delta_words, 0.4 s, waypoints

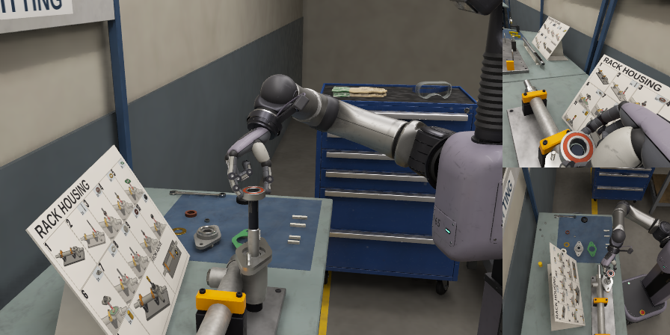R 0 325 857, 20 84 -50, -93 1 -36, 23, tips 13 14 104, 13 62 105, 5 38 53, -8 36 47. Base. Camera 572, 0 31 95, 100 1 0

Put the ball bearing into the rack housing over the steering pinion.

R right 1 down 8 away 1 close 15t501517497i502485496m500500500r500500500 B500500500
